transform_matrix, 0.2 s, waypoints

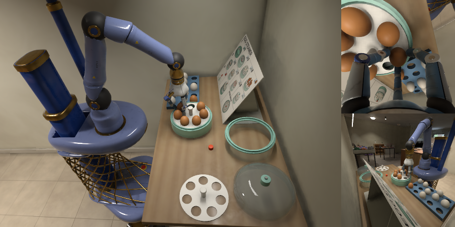R 417 91 90, -2 3 -100, -53 85 3, 41, tips 0 -29 147, 25 14 146, -25 13 147. Base. Camera 582 -702 780, -20 71 -67, 98 15 -13
matrix: -0.849 -0.529 -0.020 0.417 -0.529 0.848 0.028 0.091 0.002 0.035 -0.999 0.090; gripper: 0.041; thumb: 0.000 -0.029 0.147; index: 0.025 0.014 0.146; middle: -0.025 0.013 0.147
base: 0.000 0.000 0.000

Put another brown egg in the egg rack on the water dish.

gripper: 0.045; thumb: 0.000 -0.031 0.147; index: 0.026 0.015 0.146; middle: -0.027 0.016 0.147
